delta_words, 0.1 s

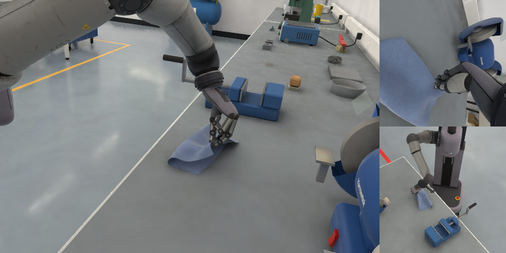R 85 337 613, -22 95 -21, 87 10 -48, 0, tips 12 34 105, 21 41 105, 5 44 108, -8 36 47. Camera 1197, 4 45 89, 100 -8 0

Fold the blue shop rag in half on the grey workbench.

R left 21 down 5 away 6 tipaway 6 ccw 3 tipleft 2t501515494i497492497m500489494r500500500
